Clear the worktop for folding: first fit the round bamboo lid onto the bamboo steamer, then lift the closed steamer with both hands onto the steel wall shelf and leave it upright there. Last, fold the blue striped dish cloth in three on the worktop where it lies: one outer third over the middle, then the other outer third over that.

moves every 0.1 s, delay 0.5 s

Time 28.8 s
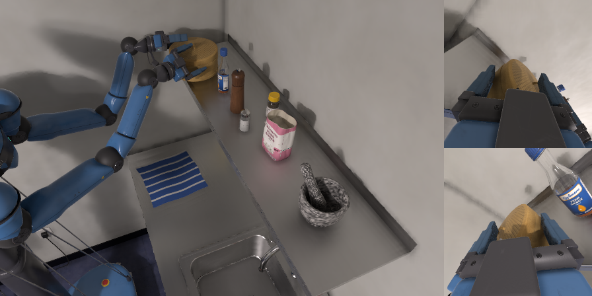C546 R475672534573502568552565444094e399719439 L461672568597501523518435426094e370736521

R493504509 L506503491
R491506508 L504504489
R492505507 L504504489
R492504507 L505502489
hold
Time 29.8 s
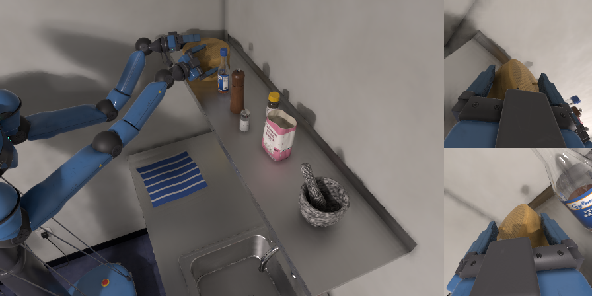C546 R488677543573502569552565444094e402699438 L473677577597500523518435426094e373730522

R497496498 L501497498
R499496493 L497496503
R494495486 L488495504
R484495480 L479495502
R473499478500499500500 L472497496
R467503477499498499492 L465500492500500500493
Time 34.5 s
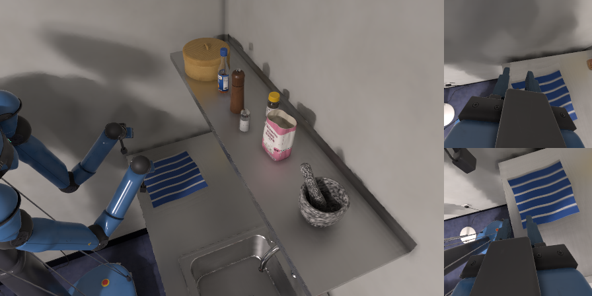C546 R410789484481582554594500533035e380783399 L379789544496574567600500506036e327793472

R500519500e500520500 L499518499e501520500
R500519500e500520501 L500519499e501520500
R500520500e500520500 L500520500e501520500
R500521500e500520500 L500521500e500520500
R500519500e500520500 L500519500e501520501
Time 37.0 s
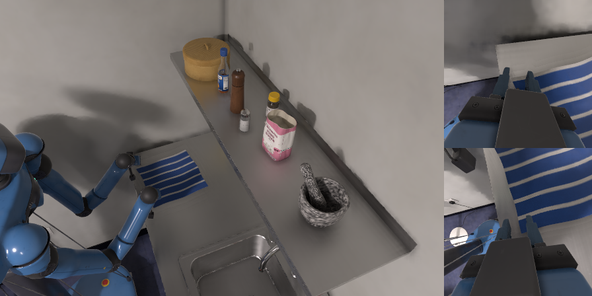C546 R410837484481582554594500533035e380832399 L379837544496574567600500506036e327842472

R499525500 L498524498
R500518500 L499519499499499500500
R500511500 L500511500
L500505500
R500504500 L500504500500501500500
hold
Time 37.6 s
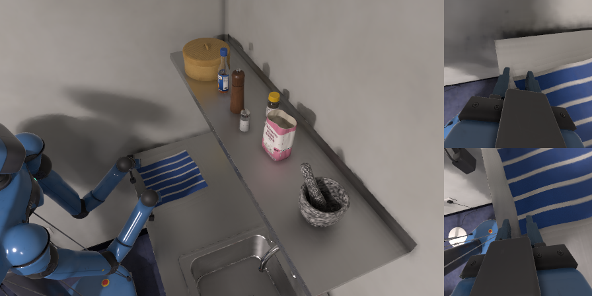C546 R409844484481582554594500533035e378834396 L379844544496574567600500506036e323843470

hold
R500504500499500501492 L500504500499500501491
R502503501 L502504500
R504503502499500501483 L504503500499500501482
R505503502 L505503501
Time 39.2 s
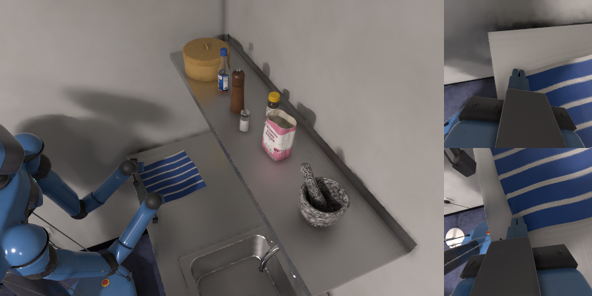C546 R413849485481581555594500533002e379834396 L382849544496574567600500506002e323843469

R513481506499500500500 L513482507499500500500
R517476508 L516476508
R521477510 L520477510
R524482511 L523482511
R526488513 L525487513
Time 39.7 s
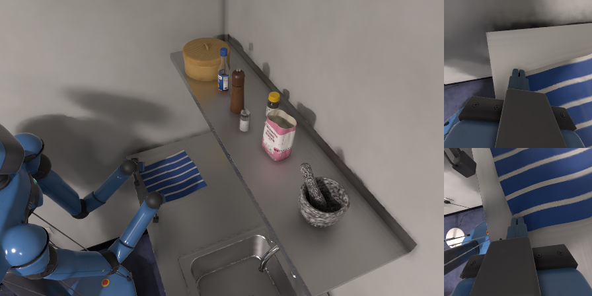C546 R414848486481582554594500533002e379833397 L383848544496574567600500506002e324843470

R528492514 L527492514
R529497514 L529498514500501500500
R528502514 L528502514
R526508513 L526507513
R524513512500500499500 L524513511
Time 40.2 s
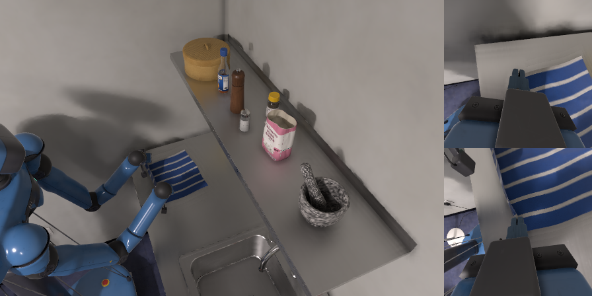C546 R425837491481582554594500533002e388825405 L394837550496575566600500506002e338839478

R520518509 L520518509
R515520507 L515519507
R510517505 L510517505
R506512503 L506512503
R503506501 L503506501
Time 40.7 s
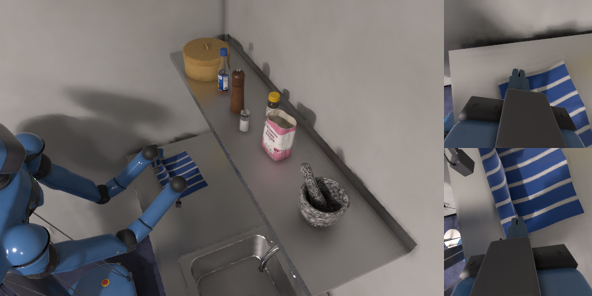C546 R440839499480582553594501533002e398814412 L409838558496575566600501506002e349832484

hold
R500500500
hold
R499500500500500500506 L499500500500500500505
R500500500 L500499500
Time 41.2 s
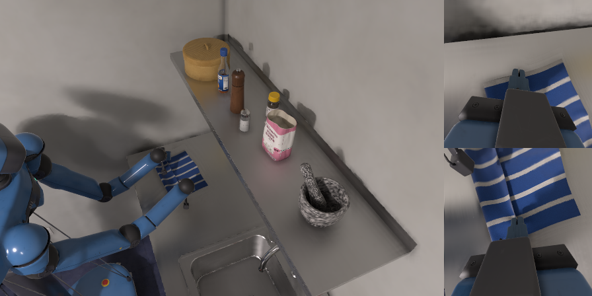C546 R447847503481582554594500533002e403809414 L416847561496575566600500506002e352830486

R500500500500500500513 L500499500500500500509
hold
R501499501 L500500500
hold
R500499500500500500510 L500500500500500500507
R501499500 L500500500
R504498502500500500510 L501499500500500500507
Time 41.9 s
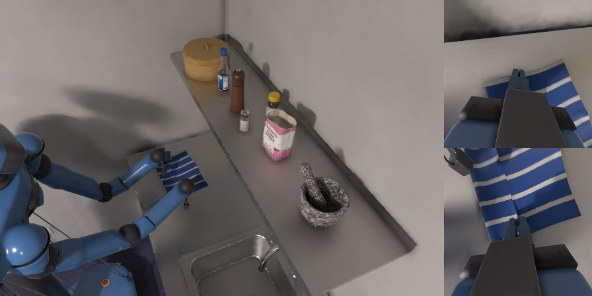C546 R447847503481582554594500533015e403808415 L416847561496575566600500505004e353830486

R507495504 L502499501
R509491504 L503498501500500500506
R511478504 L505497502
R513467505500502500500 L506495503500500500505
R515475506503508500500 L507490504
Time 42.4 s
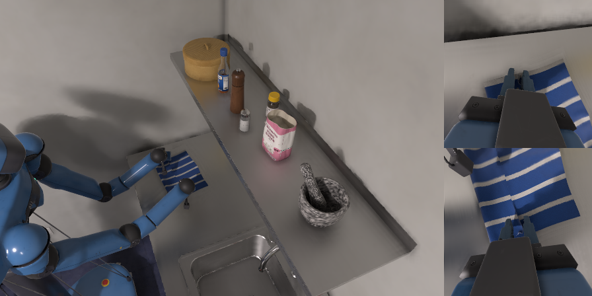C546 R448847503481582553594500533025e403808415 L416847561496575566600500505018e353830486

R516490506505513500500 L507485504
R518499506506515500500 L508478504
R521502507506516500500 L512474505
R521502507506516500500 L519483508
R521502506506516499500 L526495511
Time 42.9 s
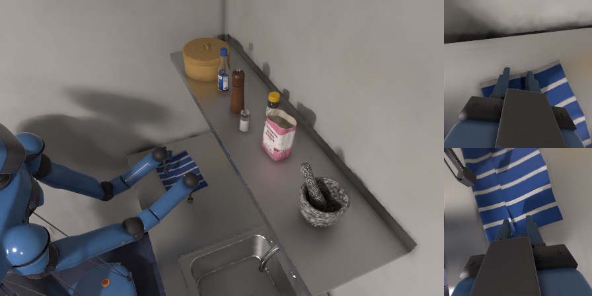C546 R453838506482582554595500532035e408799418 L418846562496575566600500506036e355829487

R521503506506516499500 L530501513
R521503506506516500500 L531503513
R521502506506516500500 L531503512501500499500
R520501505506515499500 L530503512
R516501504505513499500 L524502510
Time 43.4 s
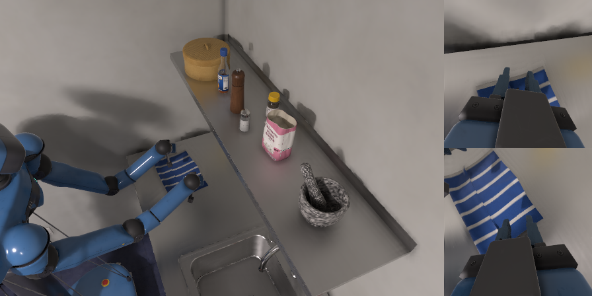C546 R463836509496577564600499507035e408801416 L424836565496575566600500506036e363822491

R511501503504509500500 L516502507
R506499502502505500500 L508501503
hold
L500500500
hold
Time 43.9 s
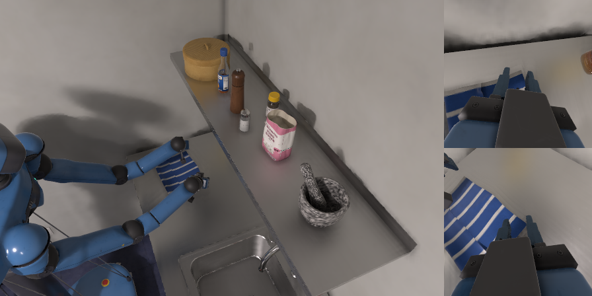C546 R475837513517569570597499477035e407803416 L440837572496574567600500506036e375807497

hold
R499509500 L499509500
R498518501 L499518499
R498523502 L499522499
R499522502500499499500 L499521500
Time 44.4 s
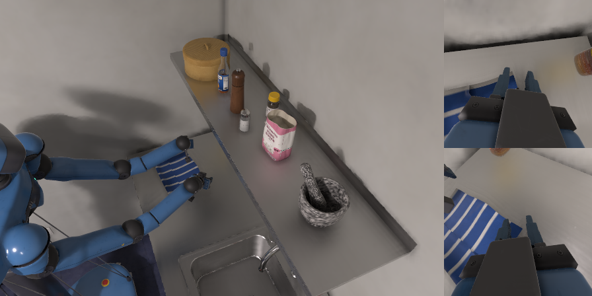C546 R479838514526566571594500465035e407803416 L446838575496574567600500506036e378801498

R499516500 L499516500
R499509499 L499510500
R500505499
hold
R500504500
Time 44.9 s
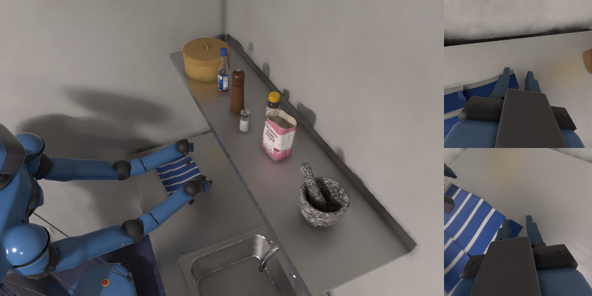C546 R478846515526566571594500466035e406803417 L446846575496574567600500506036e378802498

hold
R500504500499500500492 L500503500499500500491
R498504500 L499503500
R496503501499500500483 L497503500500500500482
R495503502 L495503500
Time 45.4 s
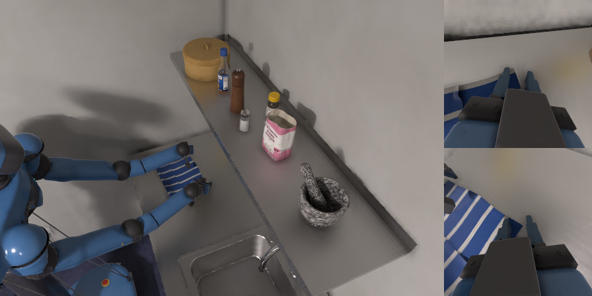C546 R478849515526565572594500466035e407802417 L446849575496574567600500506035e378803498

R496503501499500501490 L495503500499500500485
R496503501 L495503500
R496503502499500500495 L495504500500500501495
R495503502499500500495 L495504500
R496503501 L495504500
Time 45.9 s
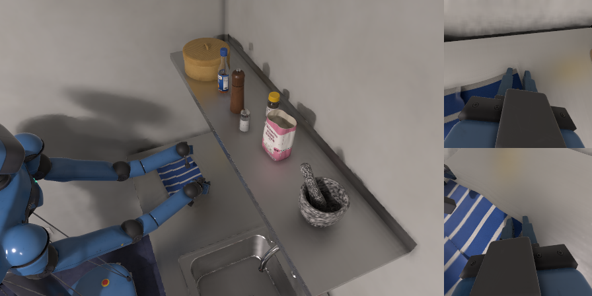C546 R477849515526565571594500466018e406803417 L445849574496574567600500506018e377804498

R497504501
hold
hold
R500504500
hold
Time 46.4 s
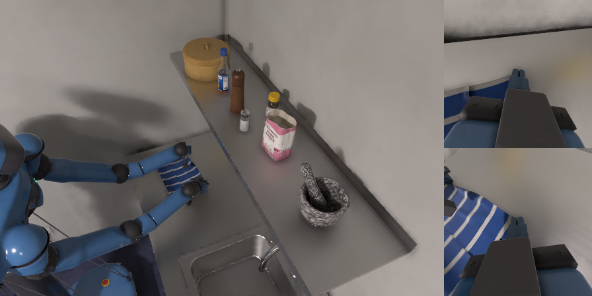C546 R475849516526565571594500466002e405804417 L443849574496574567600500506002e375807497

R499503500 L498504501
R496498499 L495498499500499499500
R493491497 L491491498500499497500
R488479495 L487480496501500496500
R482472492 L481472492503500494500
R477474489 L476474489504500494500
R474479486 L473479487503500494500
R471485485 L471485486503499494500
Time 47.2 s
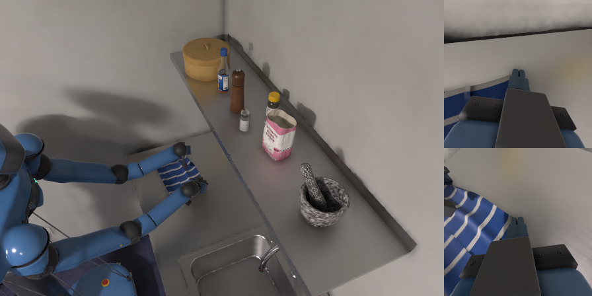C546 R474848516526566571594500466002e404806416 L441849574496574567600499506002e373809496

R469491485500500501500 L469490486503499494500
R469497485 L468496485503500495500
R469502484 L468502485503500496500
R469508485 L469508485502499497500
R472514486 L471513486502499497500
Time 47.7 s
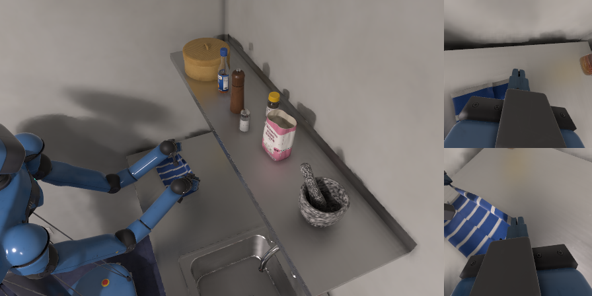C546 R463836511526566571594500466002e396816412 L431837569505571570599488505002e362822491

R478519488 L476518489
R482522492 L482522492
R488520494 L488520494
R492515496 L492515496
R496508498 L495508498
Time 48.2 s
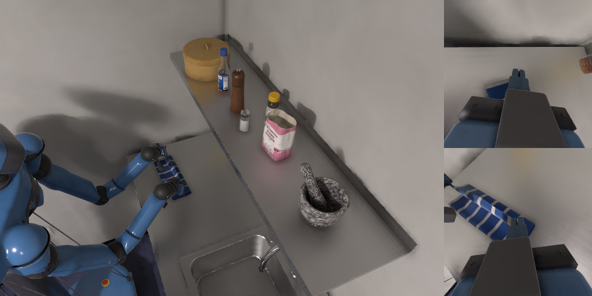C546 R446835502526566571594500466002e385828403 L413836560511567574597478505002e346834482

hold
L500500500
hold
hold
R500499500499500500505 L500500500500500500506
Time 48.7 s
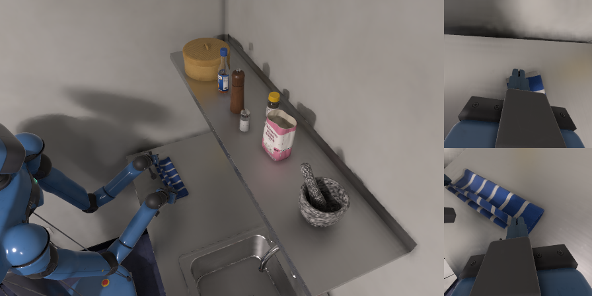C546 R437845498525566571594501466002e377834396 L404846556512566575597477505002e334840476

hold
R499500499500500500513 L499500500500500500513
hold
R499500499500500500517 L499499499500500500511
R497498499 L497498498
R494497498500500500510 L495497497500500500510
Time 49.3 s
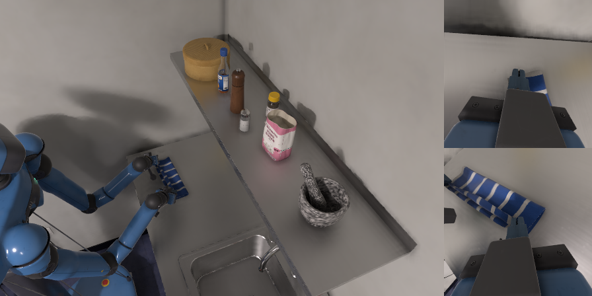C546 R437846497525566570594500466002e377834396 L404846556512566575597477505002e334840476

R492493496 L492494496
R489487494500500500505 L490490495500500500503
R489473491 L489476496
R490461487500500500521 L488461497500500500522
R489461476 L485460498
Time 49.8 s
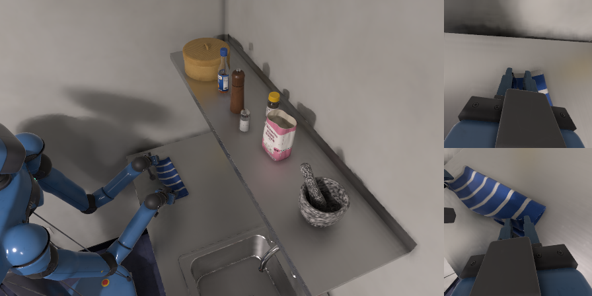C546 R436846497525566570594500466026e377835396 L403846555512566575597477505026e333840475

R487467466500500500528 L481467499500500500530
R486470461 L478469500
R486472460500500500517 L477470501500500500519
R488478467 L481476501
R491484477 L486483501
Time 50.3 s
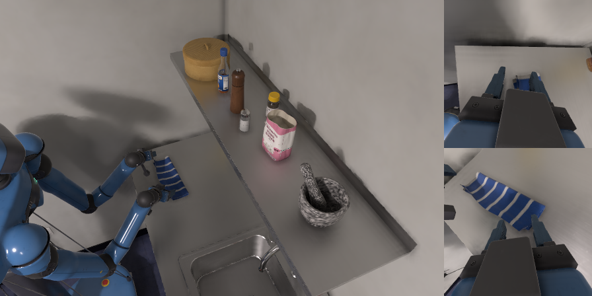C546 R430832491525566571594500466062e376835395 L397833553512566574597477505060e333840476

R496491488 L493491501
hold
L500500500
R500500500
hold
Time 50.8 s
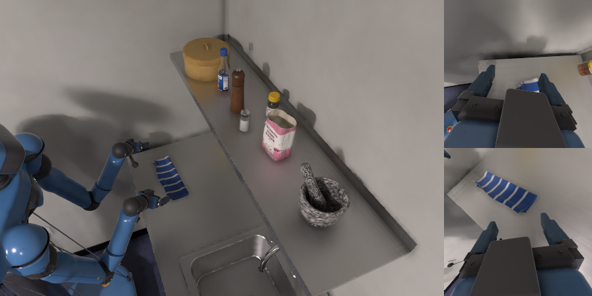C546 R423817472526566571594500466094e374838389 L386818553513566574597476504094e335839479

hold
hold
hold
hold
hold
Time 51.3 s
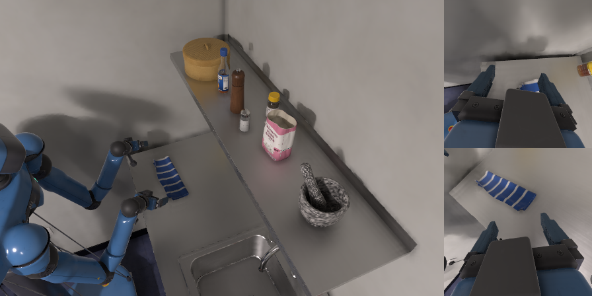C546 R423816470526566570594500466094e374838389 L385816553512566574597476505094e336839480

hold
hold
hold
hold
hold
